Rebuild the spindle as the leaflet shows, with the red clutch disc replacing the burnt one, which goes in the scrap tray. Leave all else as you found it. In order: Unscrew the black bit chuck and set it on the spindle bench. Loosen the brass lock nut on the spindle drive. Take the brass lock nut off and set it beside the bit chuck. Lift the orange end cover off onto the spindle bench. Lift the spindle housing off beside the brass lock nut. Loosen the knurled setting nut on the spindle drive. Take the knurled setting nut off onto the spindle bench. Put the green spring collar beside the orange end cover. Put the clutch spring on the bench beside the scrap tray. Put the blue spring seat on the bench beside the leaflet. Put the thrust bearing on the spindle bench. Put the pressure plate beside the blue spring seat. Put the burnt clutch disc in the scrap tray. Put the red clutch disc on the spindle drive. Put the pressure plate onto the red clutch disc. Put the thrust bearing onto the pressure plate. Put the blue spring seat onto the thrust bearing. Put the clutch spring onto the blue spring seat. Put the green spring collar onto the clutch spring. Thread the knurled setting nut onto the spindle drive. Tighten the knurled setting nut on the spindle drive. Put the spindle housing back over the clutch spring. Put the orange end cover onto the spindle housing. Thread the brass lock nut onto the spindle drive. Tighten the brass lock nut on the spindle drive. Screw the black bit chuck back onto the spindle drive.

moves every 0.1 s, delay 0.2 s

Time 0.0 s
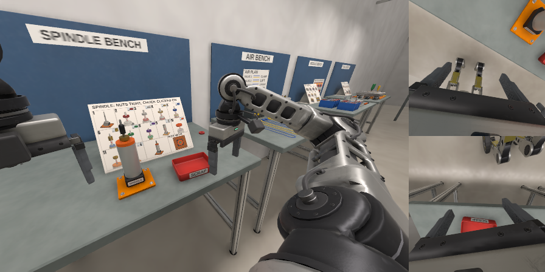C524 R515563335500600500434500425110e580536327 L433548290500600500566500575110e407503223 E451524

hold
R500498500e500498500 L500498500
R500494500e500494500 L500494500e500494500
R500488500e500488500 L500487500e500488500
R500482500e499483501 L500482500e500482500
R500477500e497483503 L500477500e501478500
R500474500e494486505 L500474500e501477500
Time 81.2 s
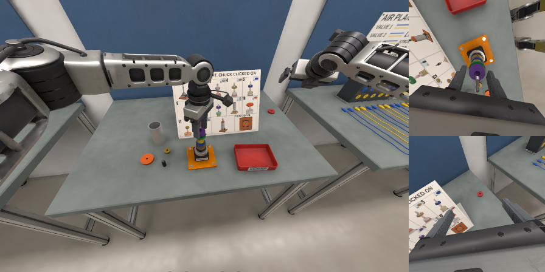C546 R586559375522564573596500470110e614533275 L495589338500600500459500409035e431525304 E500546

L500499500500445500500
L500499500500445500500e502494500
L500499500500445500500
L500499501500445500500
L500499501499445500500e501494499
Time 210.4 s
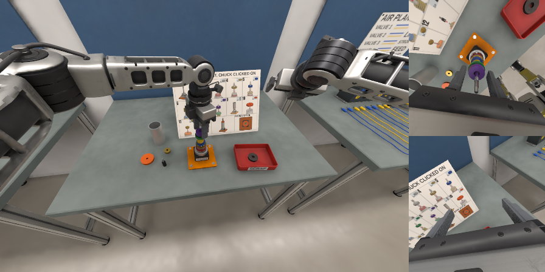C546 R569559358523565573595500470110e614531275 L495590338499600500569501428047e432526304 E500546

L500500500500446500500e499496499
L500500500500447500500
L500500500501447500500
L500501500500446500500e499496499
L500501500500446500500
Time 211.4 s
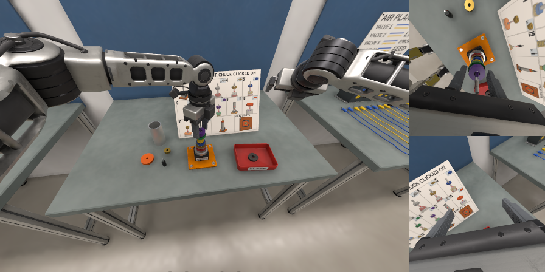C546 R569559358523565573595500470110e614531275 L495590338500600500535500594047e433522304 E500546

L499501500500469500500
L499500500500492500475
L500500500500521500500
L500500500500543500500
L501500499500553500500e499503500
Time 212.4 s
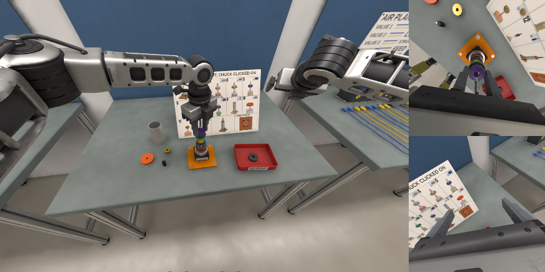C546 R569559358523565573595500470110e614531275 L495590338500600500585500553035e432524304 E500546

L500500499500554500500e499502500
L500500499500554501500
L500500499500554501500
L500500499499554501500e501502500
L500500499499554501500
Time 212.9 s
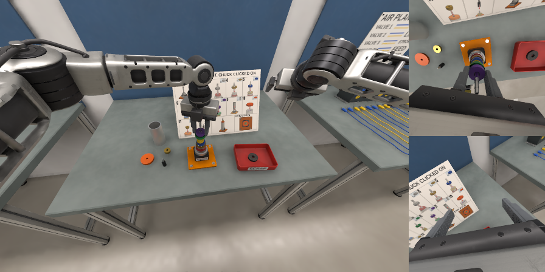C546 R569559358523565573595500470110e614531275 L495590338500600500590500456035e432526304 E500546

L500500499500554501500
L500500499500554500500e499502500
L499500499500555500500
L499500499500555500500
L499500500500554501500e500501500
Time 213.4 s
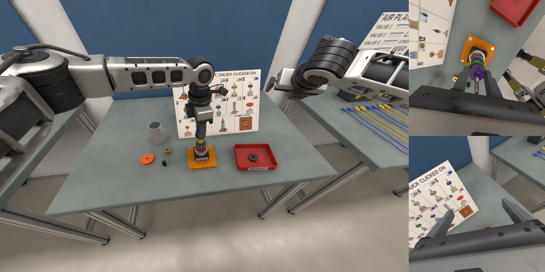C546 R569559358523565573595500470110e614531275 L495590338500600500510500400035e432527304 E500546

L500500500500554501500
L500500499500554500500
L500500500500554500500e500498500
L500499500500554500500
L500499500500554500500
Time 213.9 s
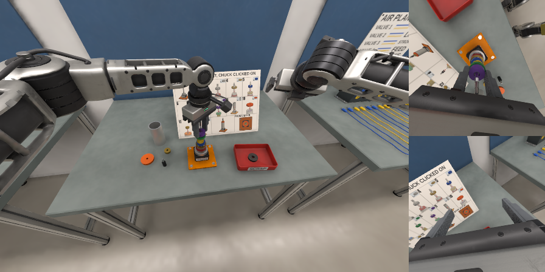C546 R569559357523565573595500470110e614532275 L495590338500600501421500439035e432528304 E500546

L500499500500554500500
L500500500500554500500e499502500
L500500500500555501500
L500500500500555501500
L500500500500550500500e500499500
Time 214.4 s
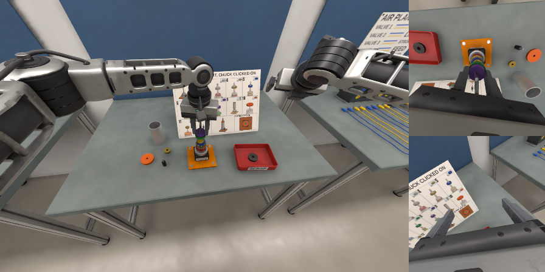C546 R569559358523565573595500470110e614532275 L495590338500600501406500535035e431529304 E500546

L500500499500531500500
L500500499500512501500
hold
hold
L500500499500477500514
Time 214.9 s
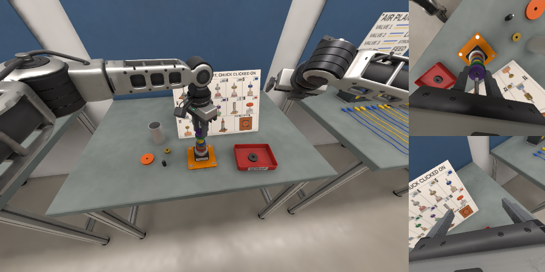C546 R569559357523565573595500470110e614532275 L495590338500600500434500575035e431529304 E500546

L500500499500455500512
L500500500500447500500e501497500
L500500501500446500500
L500499501500446500500
L500499500500446500500
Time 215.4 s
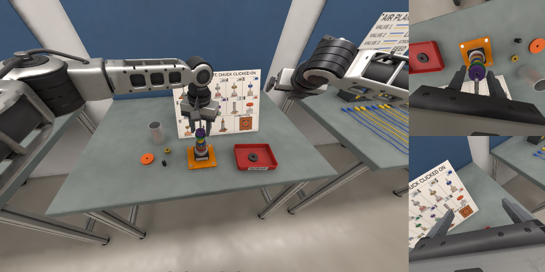C546 R569559357523565573595500470110e614531275 L495590338500600501401500512047e431528304 E500546

L500500500500446500500e501497500
L500500500499446500500
L500500500499446500500
L500501500500446500500e501497500
L500500500500446500500
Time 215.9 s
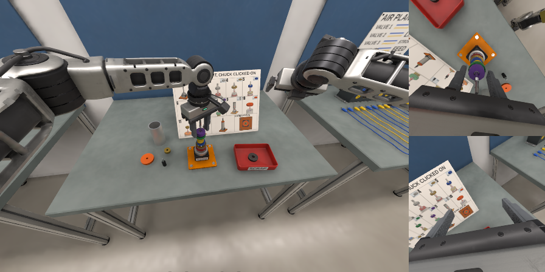C546 R569559358523565573595500470110e614531275 L495590338500600500437500422047e431528305 E500546

L500499500500446500500
L500500500500446500500e501497500
L500501500500446500500
L500501500500446499500
L500500500500446499500
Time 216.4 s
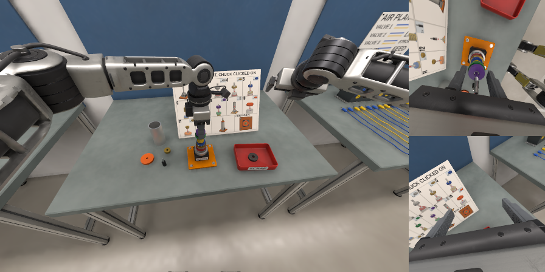C546 R569559358523565573595500470110e614531275 L495590338500600500533500406047e432526304 E500546

L500500500500446500500e501497500
L500500500500446500500
L500500500500447500500e501496500
L500500500500447500500
L500499500500446499500e501495500
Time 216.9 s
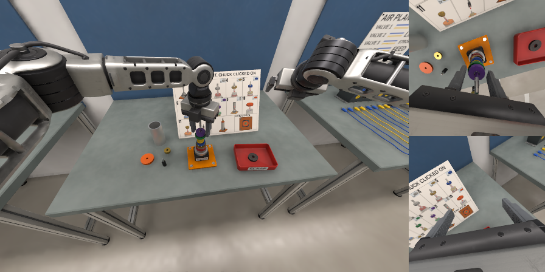C546 R568559358523565573595500470110e614531275 L495590338500600501597500477047e432526304 E500546

L500500500500446499500
L500500500500446500500
L500500500499446500500e502496500
L500500500500446499500
L500499500500446500500
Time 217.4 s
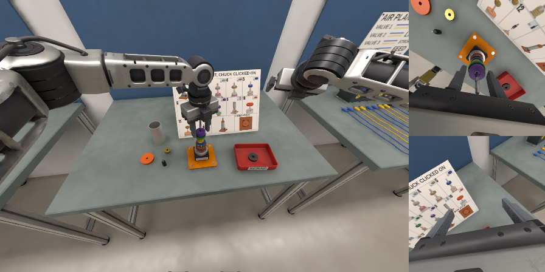C546 R569559358523565573595500470110e614531275 L495590338500600500571500570047e432524304 E500546

L500500500500446500500e501494499
L500500500500450500500
L500500501500469500500
L500500501500492500475
L500500501500520500500
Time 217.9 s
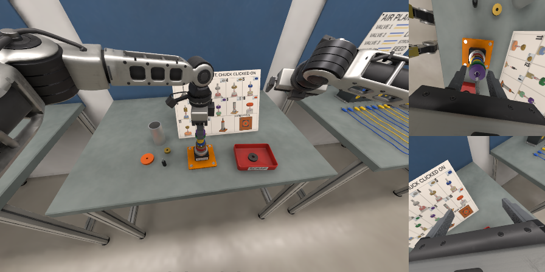C546 R569559358523565573595500470110e614531275 L495590338500600500492500600047e433522304 E500546

L500500500500543500500
L500500501500553500500e499503500
L500500501500554500500
L500500501500554500500
L500500501500554500500e499502500
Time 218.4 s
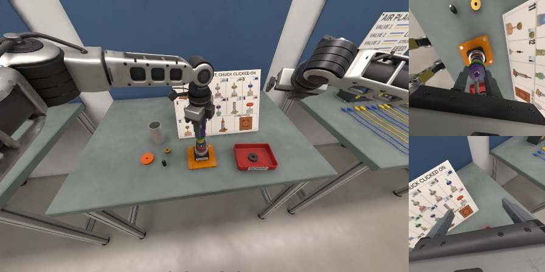C546 R569559358523565573595500470110e614531275 L495590339500600500559500581035e432523304 E500546

L500500501500554500500
L500500501500554500500
L500500501500553500500e500501500
L500500501500553500500
L500500501501554500500
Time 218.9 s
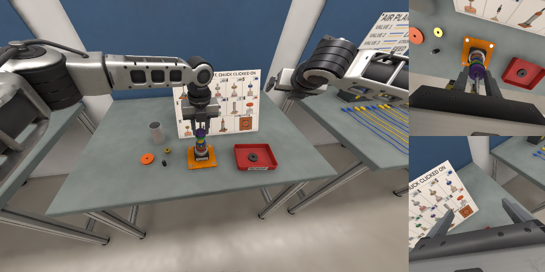C546 R569559358523565573595500470110e614531275 L495590338500600500600500494035e432525304 E500546

L500500501501554500500
L500500501500554500500e500501500
L500500501500554500500
L500500501501554500500
L500500501501554500500
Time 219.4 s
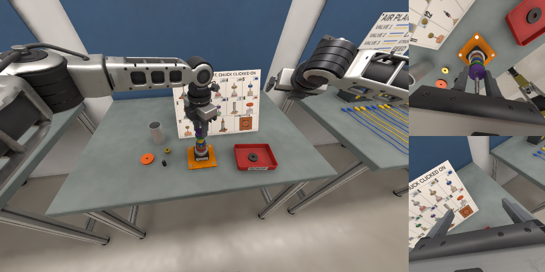C546 R569559358523565573595500470110e614531275 L495590339500600500548500412035e432527305 E500546

L500500501501554500500e500499500
L500500501501554500500
L500500501501554500500
L500500501501554500500
L500500501501554500500e500499500
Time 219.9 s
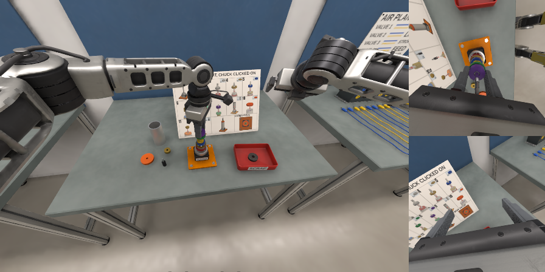C546 R569559358523565573595500470110e614531275 L495590338500600500451500413035e431528305 E500546

L500500501501554500500
L500500501501554500500
L500500501501554500500
L500500501501554500500e499501500
L500500501500554500500
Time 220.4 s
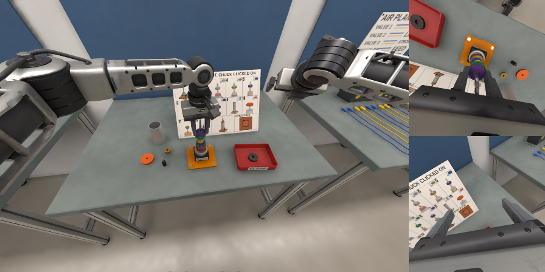C546 R569559358523565573595500470110e614531275 L495590339500600500400500495034e432529305 E500546

L500500501500554500500e498499499
L500500501501550500500
L500500501500531500500
L500500501500511500500
hold
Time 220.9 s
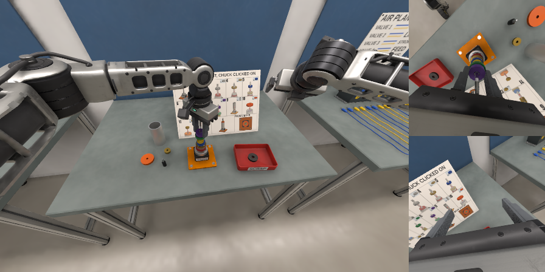C546 R568559358523565573595500470110e614532275 L495591339500600500432500573034e432530305 E500546

hold
L500500501500479499514
L500500501500458499512e500496500
L500500500500450500500
L500500499500449500500
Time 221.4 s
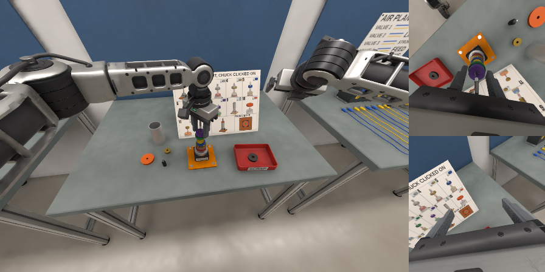C546 R569559358523565573595500470110e614531275 L495590339500600500414500551046e431529305 E500546

L500500499500449500500
L500500500500450500500
L500500500500450500500e501496500
L500500500500450500500
L500500500500450500500
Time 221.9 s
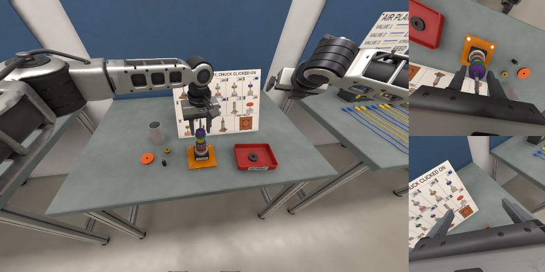C546 R569559358523565573595500470110e614531275 L495590339500600500408500460046e431528304 E500546

L500500500500450500500
L500500500500450500500e501496500
L500500500500450500500
L500500500500449499500
L500501500500449499500
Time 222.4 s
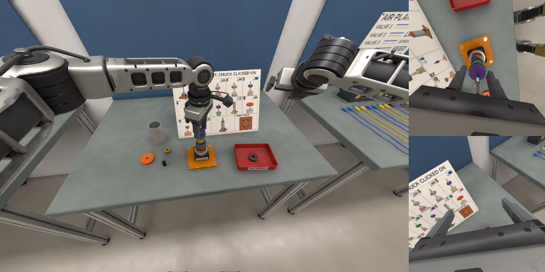C546 R568559358523565573595500470110e614531275 L495590339500600501478501403046e432527305 E500546

L500500500500450500500e501498500
L500499500499450500500
L500499500500450499500e500496500
L500500500500450500500
L500500500500450500500
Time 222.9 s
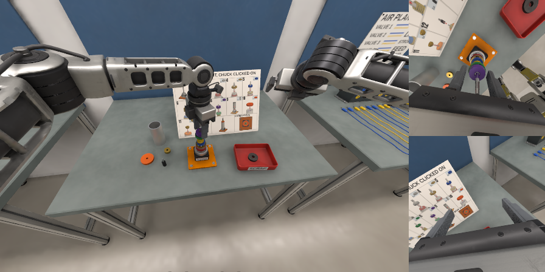C546 R569559358523565573595500470110e614531275 L495590339500600501566500425046e432527304 E500546

L500500500500453500500e501497500
L500500499500470499500
L500500500500493499475
L500501500500519500500
L500501500500539501500
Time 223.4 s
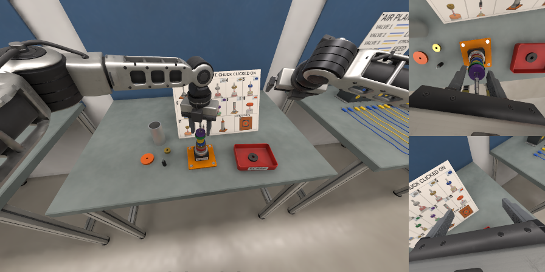C546 R569559358523565573595500470110e614531275 L495590339501600501597500478041e432526304 E500546

L500500500500547501500e501500500
L500500500500548500500
L500500500500549501500
L499500500500548501500
L500500500500539500500e500500500
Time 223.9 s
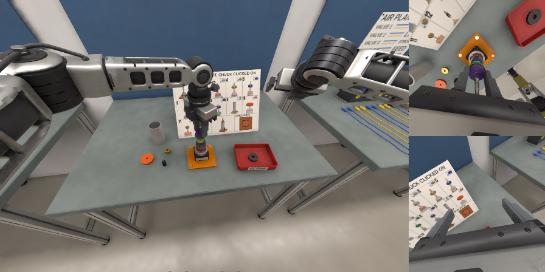C546 R569559358523565573595500470110e614531275 L495590339500600500550500413034e432527304 E500546

L500500501501530500500
L500500501501526500500
L500500501500526500500
L500500501501526500500
L500500501501525500500
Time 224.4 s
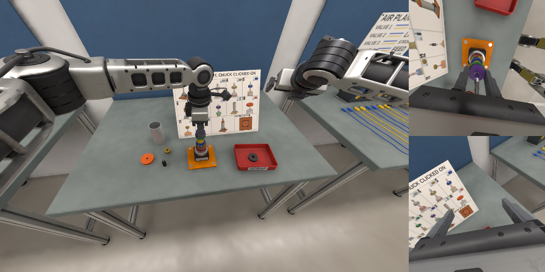C546 R569559358523565573595500470110e614532275 L495591339500600500492500400034e432528305 E500546

L500500501500525500500e501497500
L500500501501525500500
L500500501501525500500
L500500501501525500500
L500500501501526500500
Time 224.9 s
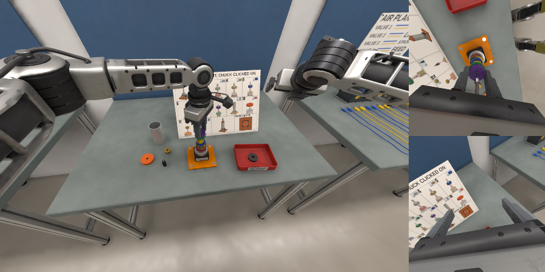C546 R569559358523565573595500470110e614532275 L495591338500600500448500415034e432528305 E500546

L500500501501525500500
L500500501500519500500
L500500500500491500500
hold
hold
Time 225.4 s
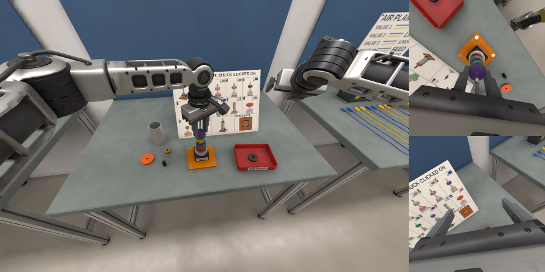C546 R569559358523565573595500470110e614532275 L495591338500600500428500431033e432529305 E500546

hold
hold
L500500500500504500500
L501500500500510500500
L501500500500514500500
L501500500500514500500
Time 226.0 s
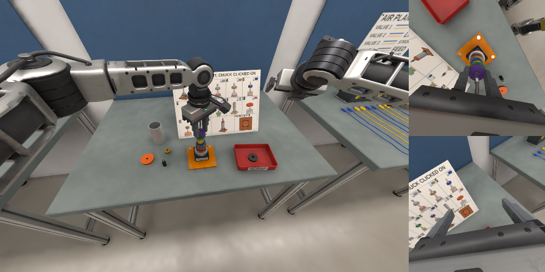C546 R569559358523565573595500470110e614532275 L495591338500600500427500432033e432529305 E500546

L501500500500514500500
L500500500500515500500
L500500500500511500500e500498500
hold
hold
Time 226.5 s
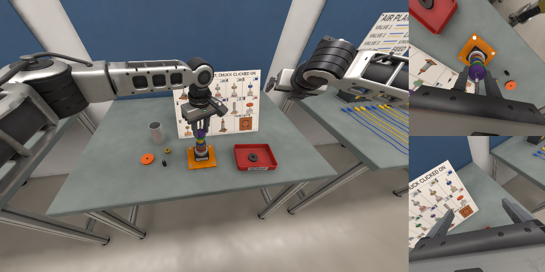C546 R569560358523565573595500470110e614532275 L495591338500600500415500448034e432530305 E500546

hold
L501500500500502500519
L501498501501501499540
L500486501501498499530
L498473500500493500500
